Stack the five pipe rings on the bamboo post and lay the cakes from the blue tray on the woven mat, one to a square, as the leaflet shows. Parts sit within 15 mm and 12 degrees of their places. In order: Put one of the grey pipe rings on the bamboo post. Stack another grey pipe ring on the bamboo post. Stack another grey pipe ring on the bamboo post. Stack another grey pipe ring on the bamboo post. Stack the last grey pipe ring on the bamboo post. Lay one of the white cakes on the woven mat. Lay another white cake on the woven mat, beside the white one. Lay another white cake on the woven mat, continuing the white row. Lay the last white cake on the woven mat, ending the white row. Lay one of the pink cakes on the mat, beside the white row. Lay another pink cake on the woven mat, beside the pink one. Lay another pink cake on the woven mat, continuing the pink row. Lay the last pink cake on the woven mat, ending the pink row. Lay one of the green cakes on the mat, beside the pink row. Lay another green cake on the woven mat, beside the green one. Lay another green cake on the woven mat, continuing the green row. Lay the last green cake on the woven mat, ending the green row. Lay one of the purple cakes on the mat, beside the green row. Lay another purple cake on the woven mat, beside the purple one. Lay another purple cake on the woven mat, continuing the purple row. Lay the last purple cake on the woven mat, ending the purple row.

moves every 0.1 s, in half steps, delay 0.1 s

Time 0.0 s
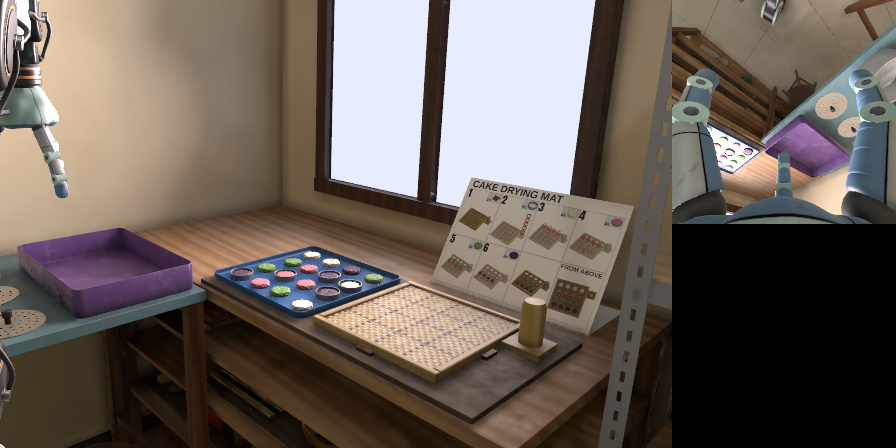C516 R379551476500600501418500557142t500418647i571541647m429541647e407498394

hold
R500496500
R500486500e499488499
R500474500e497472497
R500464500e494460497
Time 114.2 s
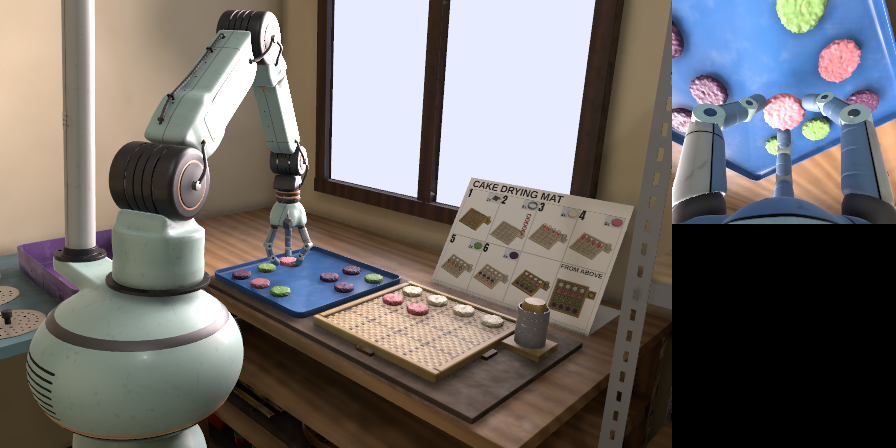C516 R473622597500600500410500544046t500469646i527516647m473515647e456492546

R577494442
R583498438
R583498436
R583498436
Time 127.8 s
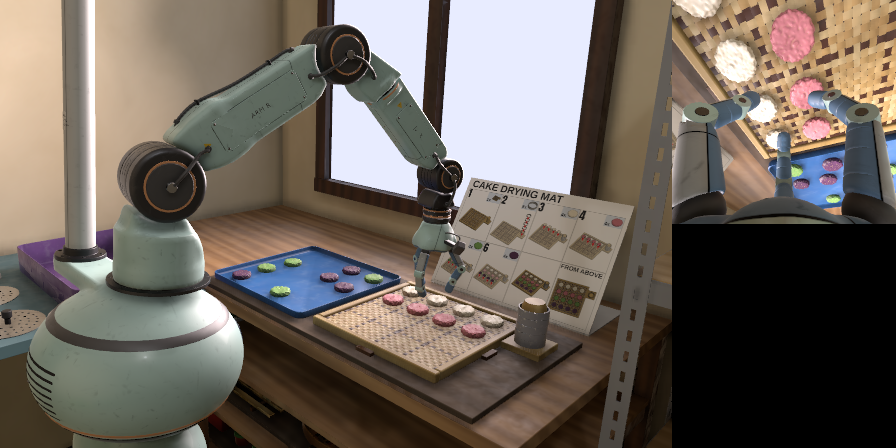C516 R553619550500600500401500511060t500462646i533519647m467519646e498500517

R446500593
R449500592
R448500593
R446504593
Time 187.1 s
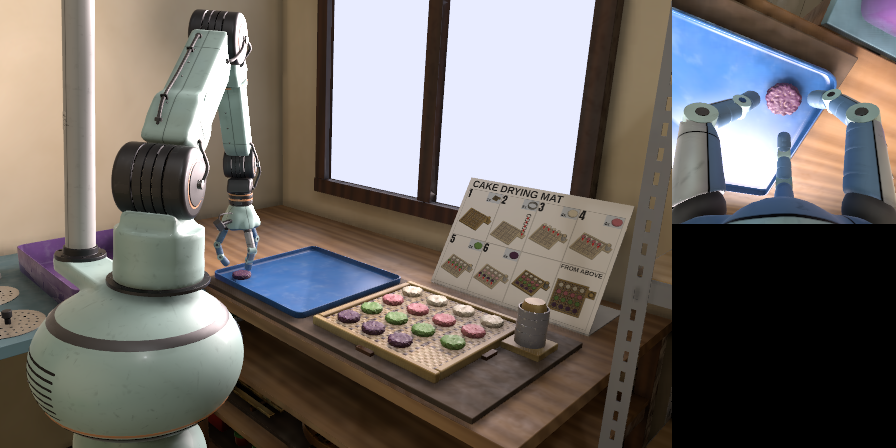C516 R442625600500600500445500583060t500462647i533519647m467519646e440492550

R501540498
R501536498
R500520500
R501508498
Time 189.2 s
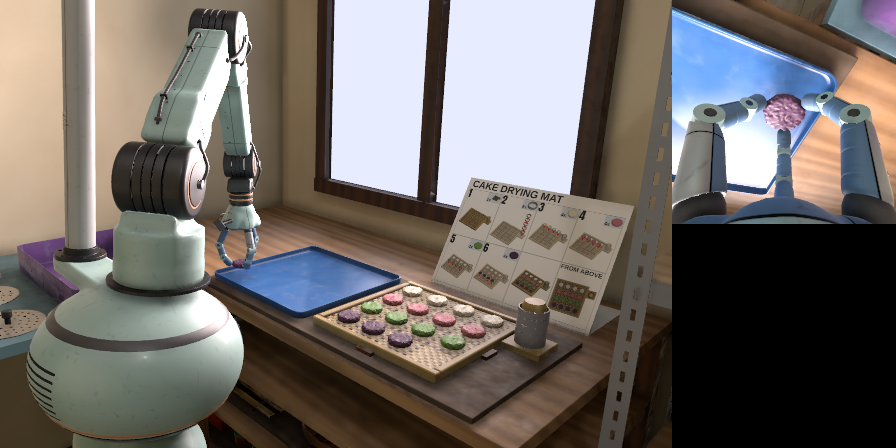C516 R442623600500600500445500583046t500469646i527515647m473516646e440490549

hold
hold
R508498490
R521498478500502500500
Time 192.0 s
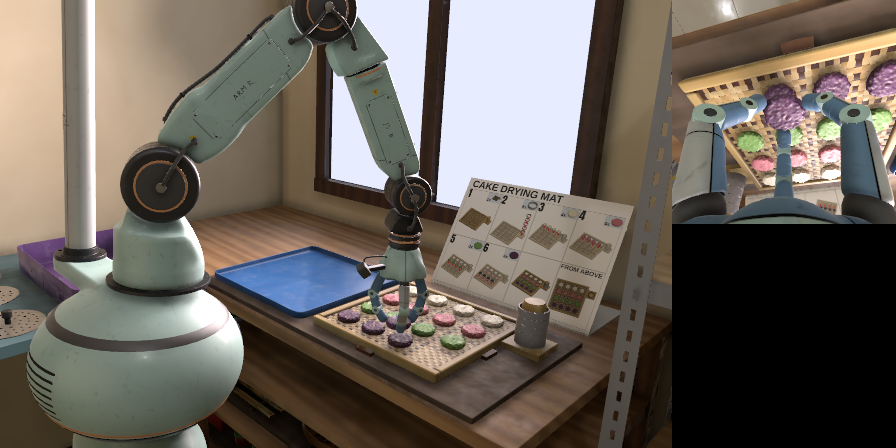C516 R537622502499600501499499600046t500469646i527515647m473516646e494484495

R557522443
R541534460499502497500
R521534478
R507526494
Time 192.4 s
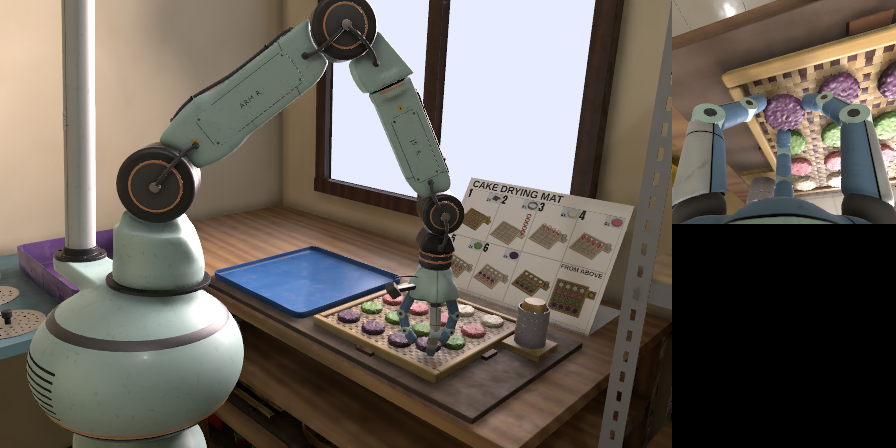C516 R546627493500600500502500600046t500469646i527515647m473515646e500490491

R500516500
R497510501t500507498i491495497m508495497
Rt500502499i497498499m503498499
Rt500499500i501501500m499501500
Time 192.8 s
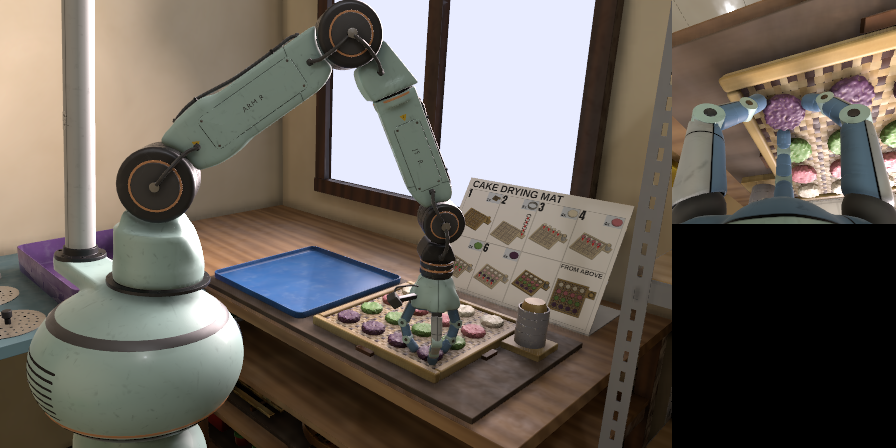C516 R546630493500600500502500600047t500468646i527515647m472515646e502493490

R500502500t500497500i503502500m498502500
Rt500495500i505503500m496503500
Rt500494500i507504500m495504500
Rt500494500m494504500
Rt500495500i506503500
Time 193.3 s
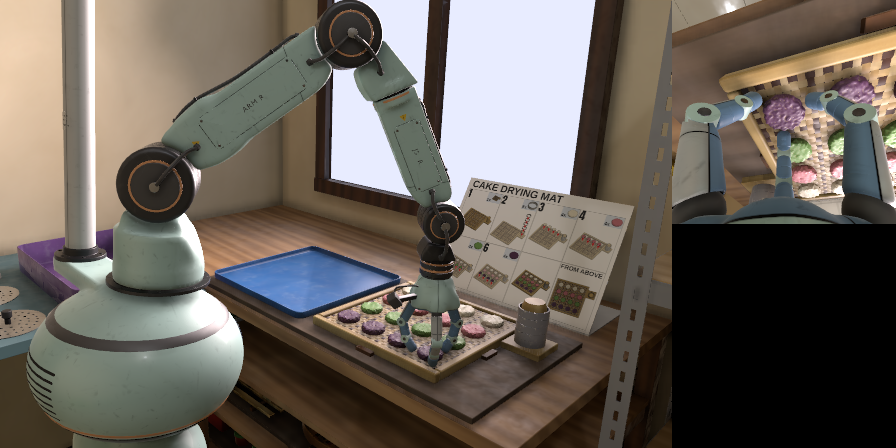C516 R546630493500600500502500600057t500463646i531518646m469518646e502493490

Rt500498500m496502501
Ri502501500
Rt500504500i495497500m504498500
Rt500508498i489494498m509495498
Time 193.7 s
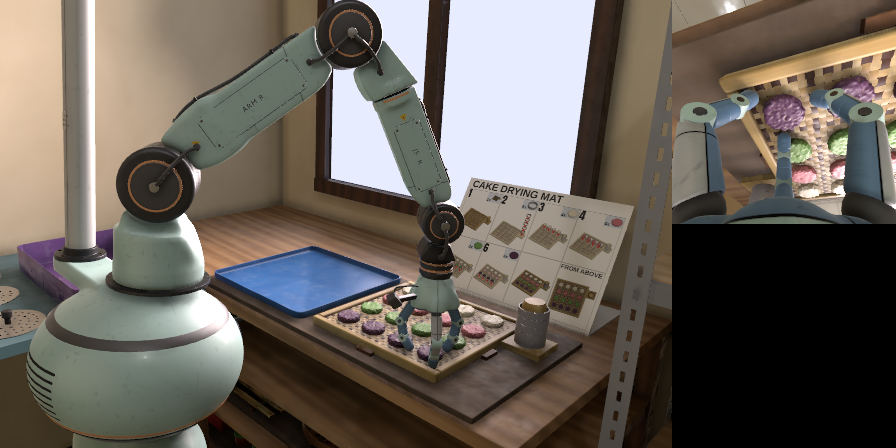C516 R546630493500600500502500600063t500461646i534520646m466520646e502493490

Rt500510498i487493497m512493497
R500498500t500499501i502501501m499501501
R500486500i506504502m495503502
R500468500t500494502i507505502m494504502
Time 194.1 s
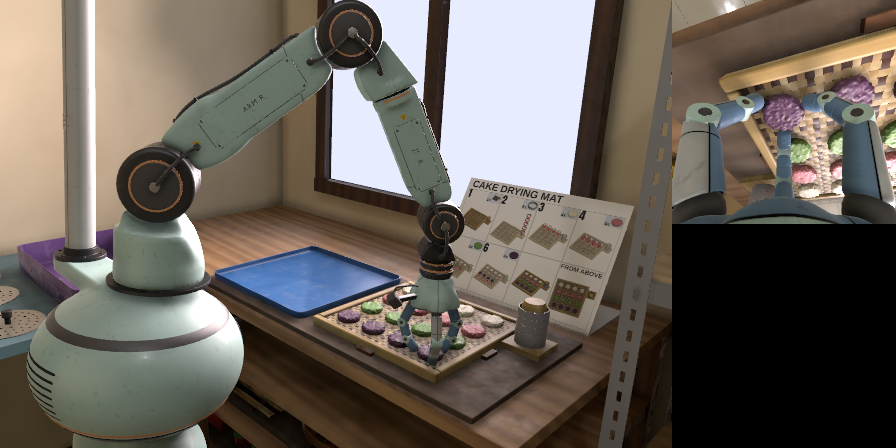C516 R546629493500600500502500600054t500464647i530517646m470518646e502492490

R501440498t500497500i504502500m497502500
R500416494t500495500i504502500m495502500
R501404481t500485500i514508500m486508500
R502402467t500474500i523513500m477513500
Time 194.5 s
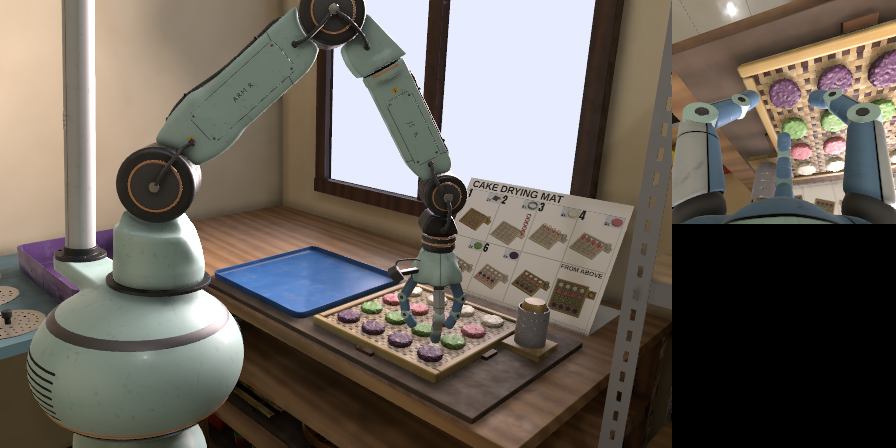C516 R546615492501600500502500600064t500460647i535520647m465520647e495485489

R501404453t500466500i531518500m469518500
R501410442t500469499i527516499m473516499
R503418439t500482499
R502430441t500492499
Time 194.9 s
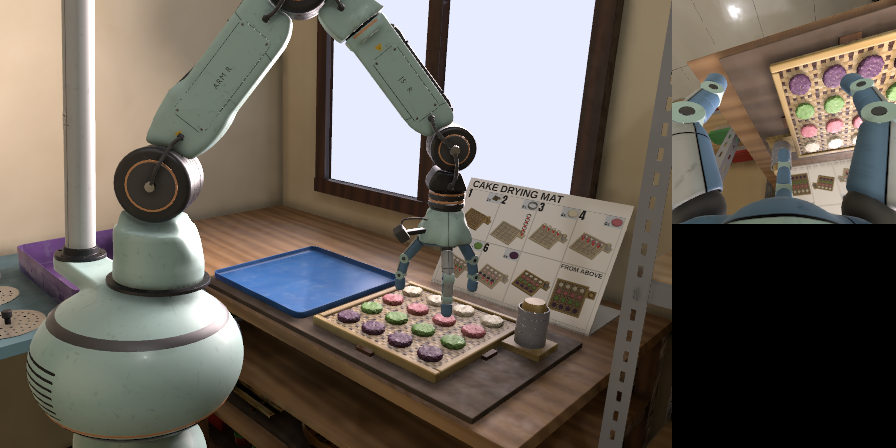C516 R546592479501600500502500600142t500420647i569540647m431540647e481472482

R501450455
R501468470
R503486488
hold
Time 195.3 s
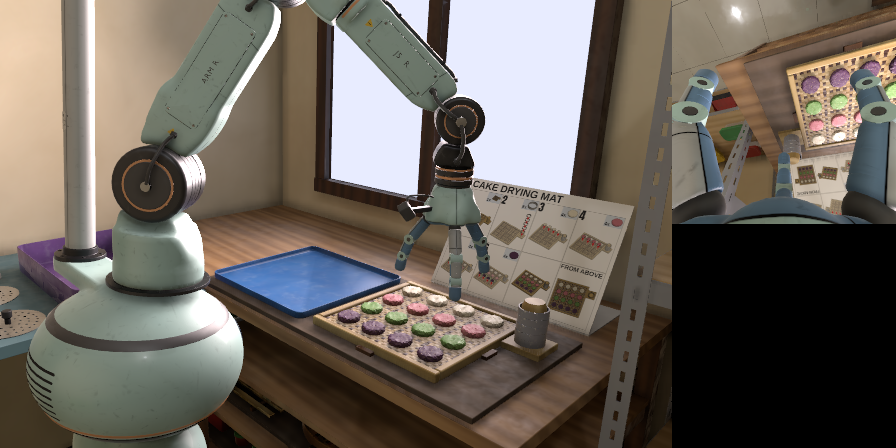C516 R546584472500600500502500600142t500418647i571541646m429541646e478470479

hold
hold
hold
hold
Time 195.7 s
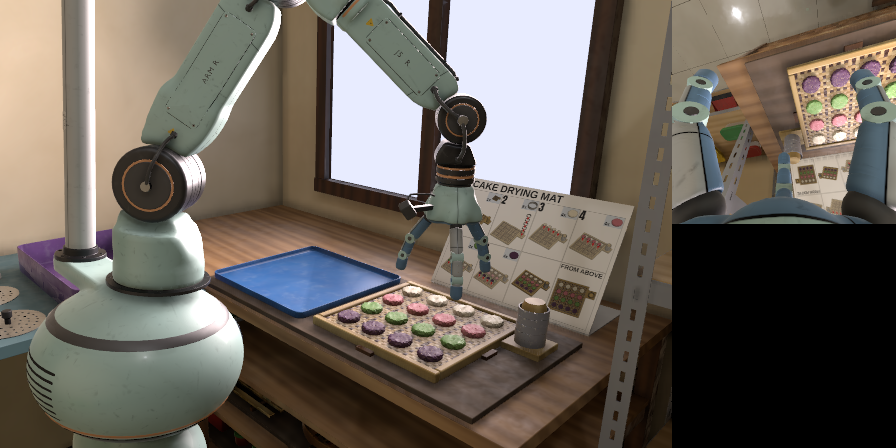C516 R546584472500600500502500600142t500418647i571541646m429541646e478470479

hold
hold
hold
hold
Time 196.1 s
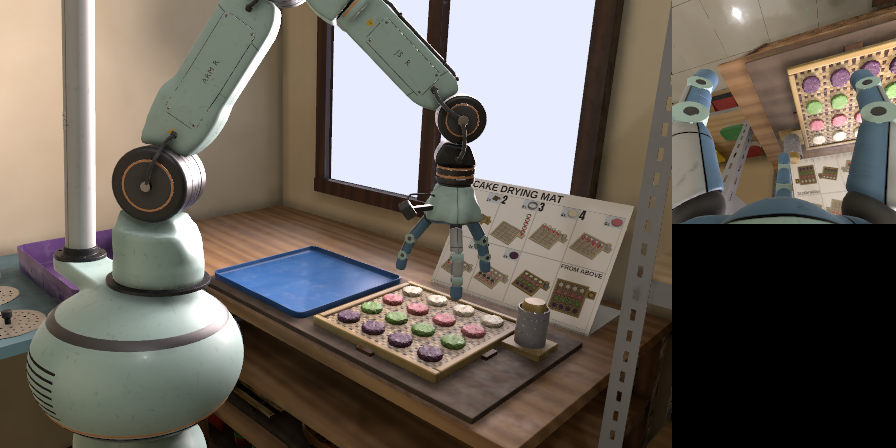C516 R546584472500600500502500600142t500418647i571541646m429541646e478470479

hold
hold
hold
hold
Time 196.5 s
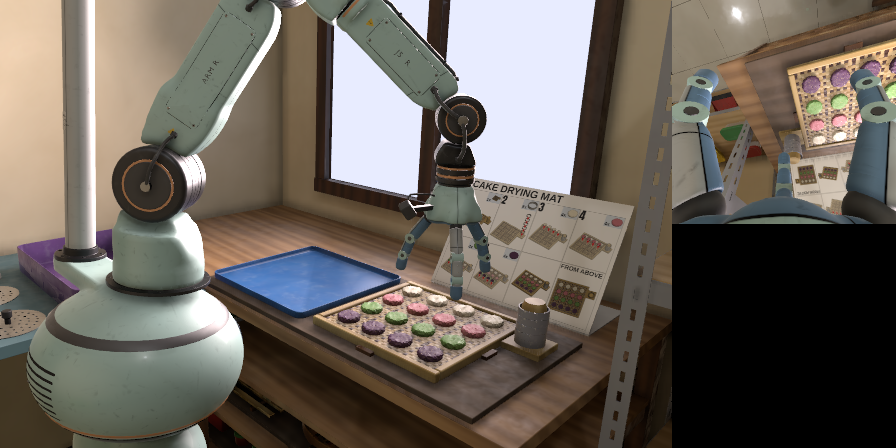C516 R546584472500600500502500600142t500418647i571541646m429541646e478470479

done
